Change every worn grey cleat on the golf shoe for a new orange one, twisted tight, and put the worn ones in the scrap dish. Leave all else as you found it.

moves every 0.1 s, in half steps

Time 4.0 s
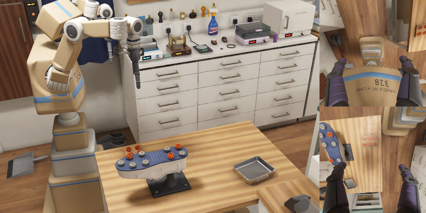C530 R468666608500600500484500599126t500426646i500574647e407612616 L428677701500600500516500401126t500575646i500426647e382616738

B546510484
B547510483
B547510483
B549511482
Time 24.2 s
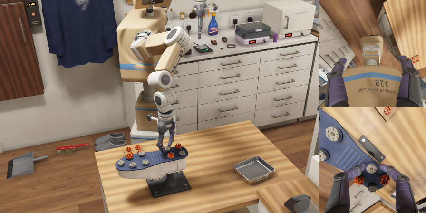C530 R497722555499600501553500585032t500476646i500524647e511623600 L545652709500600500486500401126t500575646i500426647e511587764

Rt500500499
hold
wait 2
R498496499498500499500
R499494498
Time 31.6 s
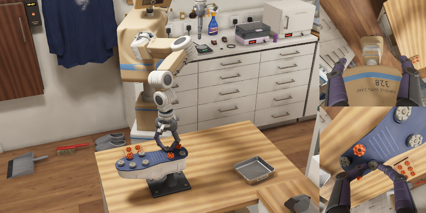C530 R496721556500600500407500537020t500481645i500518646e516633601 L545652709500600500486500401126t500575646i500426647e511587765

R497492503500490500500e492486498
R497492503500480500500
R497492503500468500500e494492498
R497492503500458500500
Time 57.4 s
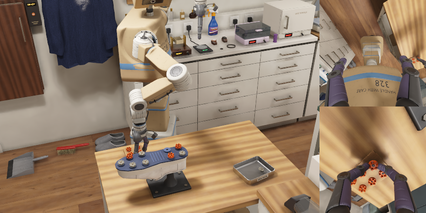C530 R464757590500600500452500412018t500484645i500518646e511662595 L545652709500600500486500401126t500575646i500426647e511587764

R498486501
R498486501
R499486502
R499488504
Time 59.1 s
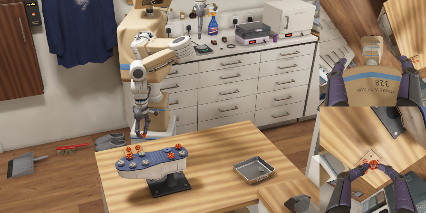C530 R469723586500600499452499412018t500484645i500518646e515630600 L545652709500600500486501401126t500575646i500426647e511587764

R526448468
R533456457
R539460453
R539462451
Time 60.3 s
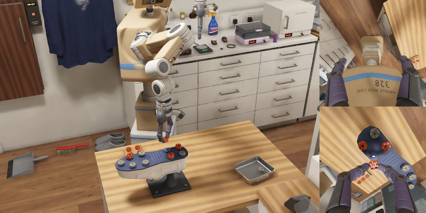C530 R494711556500600500452500412018t500484645i500518646e513621603 L545652709500600500486500401126t500575646i500426647e511586765

R505510497
R499502502
hold
hold
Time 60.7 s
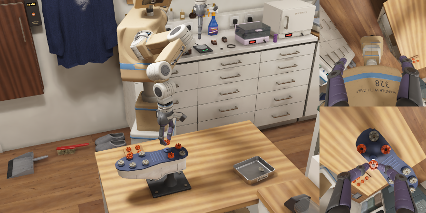C530 R495713555500600500452500412018t500484645i500518646e514622603 L545652709500600500486500401126t500575646i500426647e511586765

hold
R497502503
R497508503
R497512503
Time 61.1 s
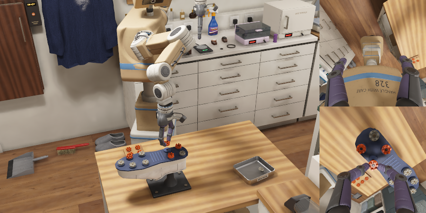C530 R494715555500600500452500412018t500484645i500518646e514623602 L545652709500600500486500401126t500575646i500426647e511586765

R498516501
R499514502
R499508504
R499502504
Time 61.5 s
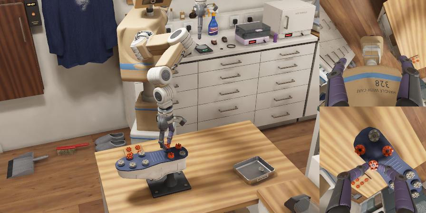C530 R495718555500600500452500412018t500484645i500518646e514625601 L545652709500600500486500401126t500575646i500426647e511586765

hold
hold
hold
R497500503
R497502503
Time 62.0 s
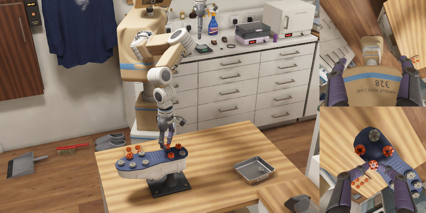C530 R495719555500600500452500412018t500484645i500518646e514626601 L545652709500600500486500401126t500575646i500426647e511586765

R498504501
R499504502
R499504504
R497504503
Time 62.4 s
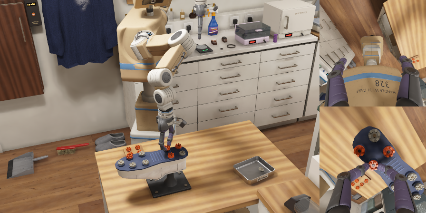C530 R495720555500600500452500412018t500484645i500518646e514627601 L545652709500600500486500401126t500575646i500426647e511586765

R497502503
R497496503
hold
hold
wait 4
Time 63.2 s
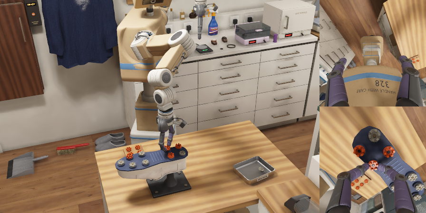C530 R495720555500600500452500412017t500484645i500518646e514627601 L545652709500600500486500401126t500575646i500426647e511586765

R498498501500510500500
R498498501500524500500
R498498501500534500500
R498498501500536500500
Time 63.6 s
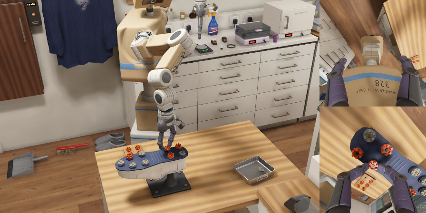C530 R495720555500600500437500423017t500484646i500518646e514626601 L545652709500600500486500401126t500575646i500426647e511586765

R498498501500534500500
R497500503501534498500
R497498503501534498500
R498498501500534500500
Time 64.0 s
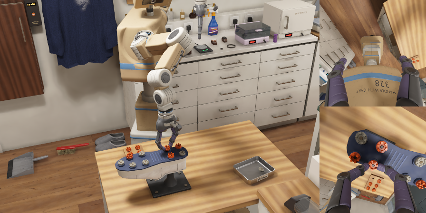C530 R495720555501600500419501441017t500484646i500518646e513625600 L545652709500600500486500401126t500575646i500426647e511586765

R498498501500534500500
R497498503498536499500
R497498503498536499500
R498498501500534500500
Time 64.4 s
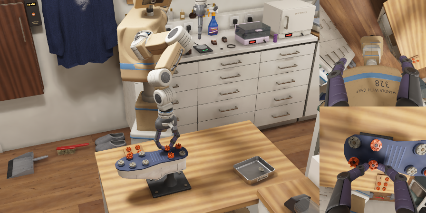C530 R495720556501600499406500465017t500484646i500518646e512623601 L545652709500600500486500401126t500575646i500426647e511586765

R498498501500534500500
R498498501500532500500
R498498501500534500500
R497498503500534500500
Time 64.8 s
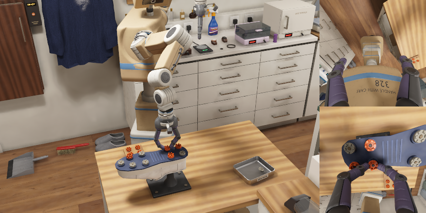C530 R496720556501600500400501490017t500484646i500518646e511622600 L545652709500600500486500401126t500575646i500426647e511586765

R497498503500534500500
R498498501500534500500
R498498501500534500500
R497498503500534500500
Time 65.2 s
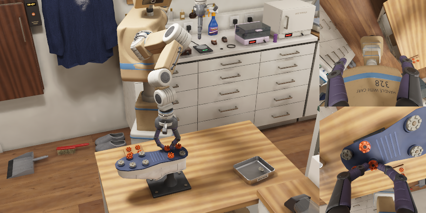C530 R496720556500600500401500516017t500484646i500518646e509620600 L545652709500600500486500401126t500575646i500426647e511586765

R497498503500534500500
R497498503500534500500
R497498503500534500500
R497498503500536500500
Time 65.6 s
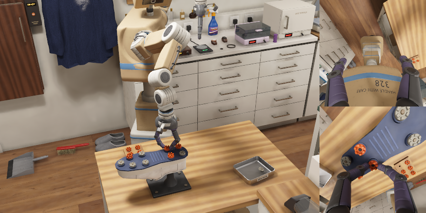C530 R497720556500600500409500541017t500484646i500518646e508619600 L545652709500600500486500401126t500575646i500426647e511586765

R497498503498534499500
R497498503499534498500
R498498501501534498500
R498498501500534500500
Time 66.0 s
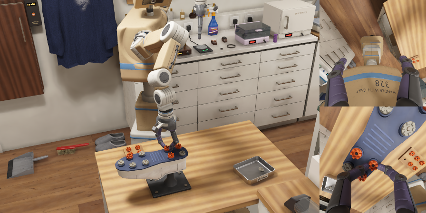C530 R497720556501600500423501563017t500484646i500518646e507618600 L545652709500600500486500401126t500575646i500426647e511586765

R497498503500534500500
R497498503500534500500
R497498503500534500500
R497498503500534500500
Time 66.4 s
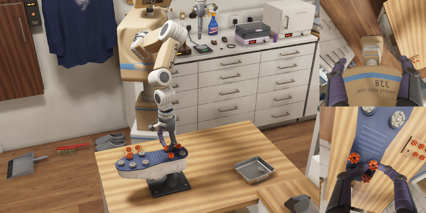C530 R497720555501600499442501581017t500483646i500518646e505616600 L545652709500600500486500401126t500575646i500426647e511586765

R497498503500524500500
hold
hold
R497498503500500500500
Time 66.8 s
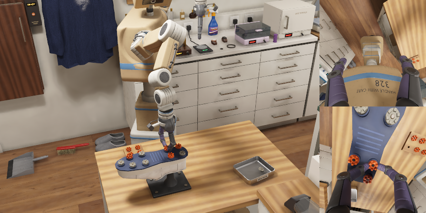C530 R498720555501600499448501585017t500483646i500518646e505616600 L545652709500600500486500401126t500575646i500426647e511586765

R497498503500510500500
R497498503500524500500
R497498503500532500500
R497498503500534500500
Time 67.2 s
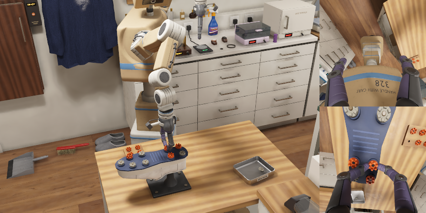C530 R498720555500600499465501594017t500483646i500518646e504615600 L545652709500600500486500401126t500575646i500426647e511586765

R497500503500534500500
R497498503501534498500
R497498503501534498500
R497498503500534500500
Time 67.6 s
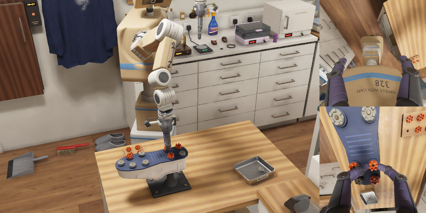C530 R498721555501600499490501599017t500483646i500518646e502614599 L545652709500600500486500401126t500575646i500426647e511586765

R497498503500534500500
R497498503500534500500
R497498503500534500500
R497498503500534500500
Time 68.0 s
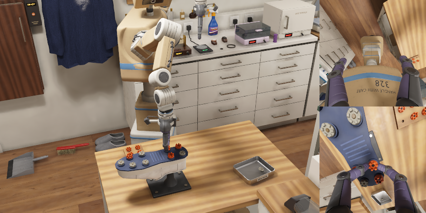C530 R498721554501600499516501599017t500483646i500518646e500613599 L545652709500600500486500401126t500575646i500426647e511586765

R497498503500534500500
R497498503500534500500
R497498503500534500500
R497498503500534500500
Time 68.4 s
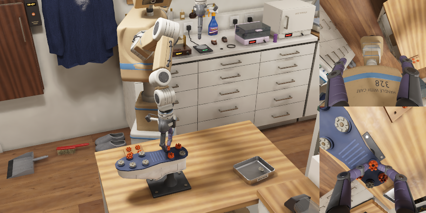C530 R498721554500600499541500591017t500484646i500518646e499612599 L545652709500600500486500401126t500575646i500426647e511586765

R497498503500534500500
R497498503498534499500
R497498503498534499500
R497498503500534500500
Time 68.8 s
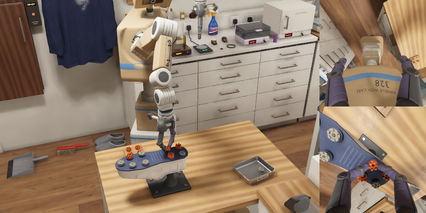C530 R498721553500600498563501578017t500484646i500518646e497611599 L545652709500600500486500401126t500575646i500426647e511586765

R499498504500534500500
R499498504500536500500
R497498503501534498500
R497498503501534498500
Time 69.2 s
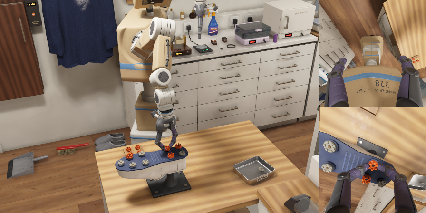C530 R497721553501600499581500558017t500484646i500518646e495611598 L545652709500600500486500401126t500575646i500426647e511586765

R499498504500534500500
R499498504500534500500
R499498504500534500500
R499498504500534500500
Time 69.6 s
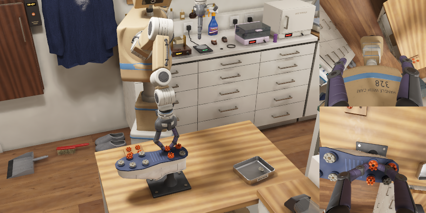C530 R497721553500600499593500536017t500484646i500518646e493610598 L545652709500600500486500401126t500575646i500426647e511586765

R499498504501534498500
R499498504501534498500
R499498504500534500500
R499498504500534500500
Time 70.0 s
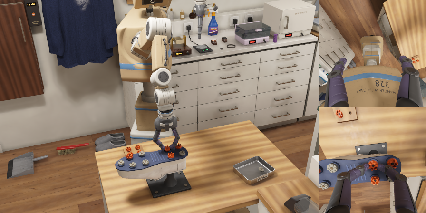C530 R497721553500600499600500510017t500484646i500518646e491610597 L545652709500600500486500401126t500575646i500426647e511586765

R499498504500534500500
R499498502500534500500
R499498502500534500500
R499498504499534498500
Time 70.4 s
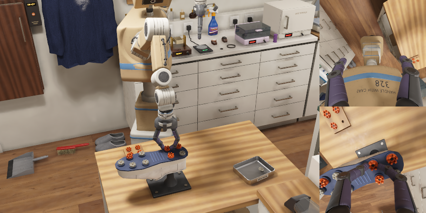C530 R496721552500600499599500484017t500483646i500518646e490609597 L545652709500600500486500401126t500575646i500426647e511586765

R499498504499534498500
R499498502500534500500
R499498502500534500500
R499498502500534500500
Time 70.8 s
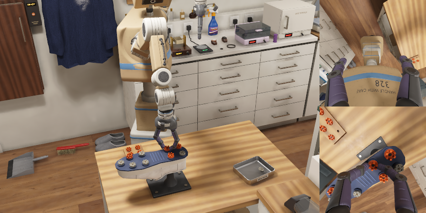C530 R496721553500600499591500459018t500484646i500518646e488609596 L545652709500600500486500401126t500575646i500426647e511586765

R499498502500524500500
R498496501500492500500
hold
hold
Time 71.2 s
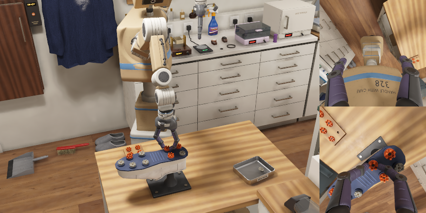C530 R496721553499600499591500460017t500484646i500518646e487609596 L545652709500600500486500401126t500575646i500426647e511586765

hold
hold
R499498504498504499500t500521491i500467483
R499498504498510499500t500524488i500464479
R499496504500514500500t500525488i500463479e509506498
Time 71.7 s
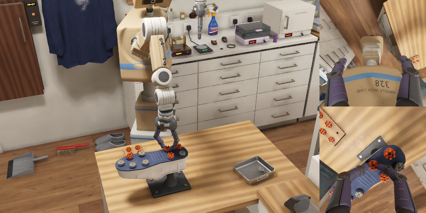C530 R496721553500600499590500456017t500484646i500518646e487609597 L545652709500600500486500401126t500575646i500426647e511586765

R497496503501514498500
hold
R497496503500504500500
hold
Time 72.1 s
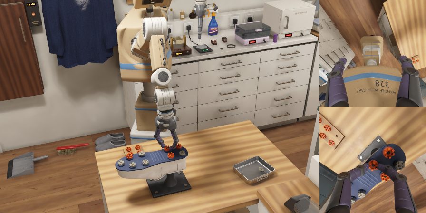C530 R495721553500600499587500451017t500484646i500518646e488609597 L545652709500600500486500401126t500575646i500426647e511586765

hold
R499496502500506500500
R499498502500512500500
R498498501498516499500
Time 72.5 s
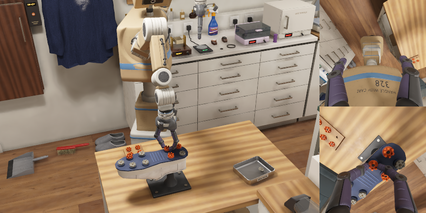C530 R495721553500600499585500448017t500484646i500518646e488609597 L545652709500600500486500401126t500575646i500426647e511586765

R498496501498516499500
R499498502500510500500
hold
hold
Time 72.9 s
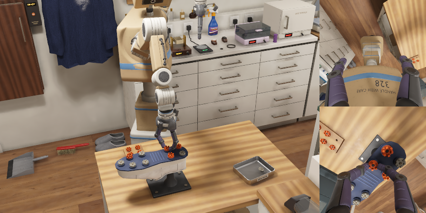C530 R495721553499600499581500442017t500484646i500518646e487609596 L545652709500600500486500401126t500575646i500426647e511586764

R498496501501506498500
R498496501500510500500
R498498501498510499500
R497498503498510499500
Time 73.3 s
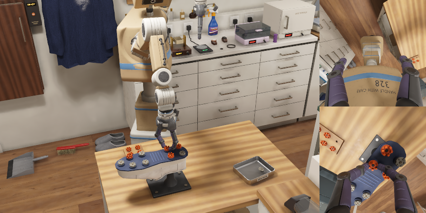C530 R495721553500600499579500439017t500484646i500518646e487609596 L545652709500600500486500401126t500575646i500426647e511586764

hold
hold
R499498502500504500500
hold
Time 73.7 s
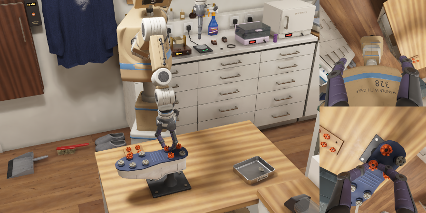C530 R495721553500600499578500437017t500484646i500518646e487609596 L545652709500600500486500401126t500575646i500426647e511586764

hold
hold
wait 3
R497498503500500500500t500513495i500479492
R497496503500498500500t500501500i500499500
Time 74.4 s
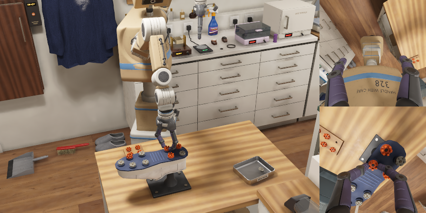C530 R495721553500600499578500438018t500483646i500518646e487609596 L545652709500600500486500401126t500575646i500426647e511586764

Rt500498500i500502500
Rt500496500i500504500
R499498504t500492500i500507500
Rt500491500i500507500
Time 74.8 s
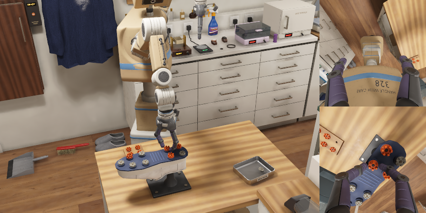C530 R495721553500600499578500438030t500477646i500524646e487609596 L545652709500600500486500401126t500575646i500426647e511586765

Rt500495500i500504500
Ri500501500
hold
R498488501
R498478501
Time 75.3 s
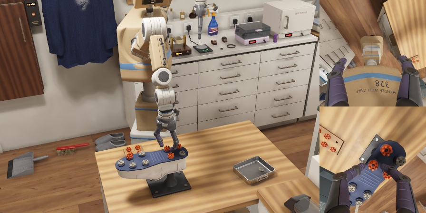C530 R495720553499600499578500437036t500473646i500526646e487609597 L545652709500600500486500401126t500575646i500426647e511586765

R501470502
R506468500500498500500
R514476494500494500500
R524486488500490500500
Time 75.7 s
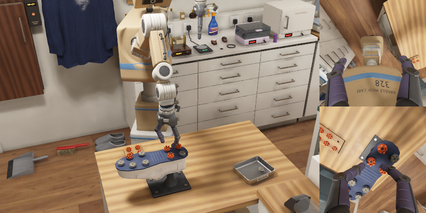C530 R497715552500600499579500439036t500473646i500526646e487606599 L545652709500600500486500401126t500575646i500426647e511586765

R532494484500488500500
R534496485500488500500
R535496485501488498500
R534496485501488498500
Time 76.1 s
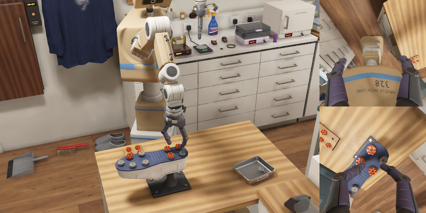C530 R505714548500600500584500446036t500473646i500526646e491609598 L545652709500600500486500401126t500575646i500426647e511586765

R529500487500490500500
R526506489498490499500
R517516492
R505524497
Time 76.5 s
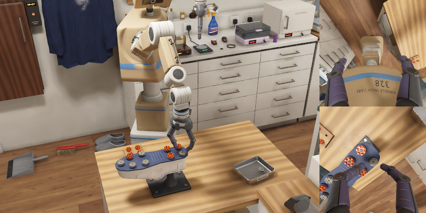C530 R511717545500600499588500452036t500473646i500526646e494614596 L545652709500600500486500401126t500575646i500426647e511586765

R500524500
R499518502
R497508503
hold
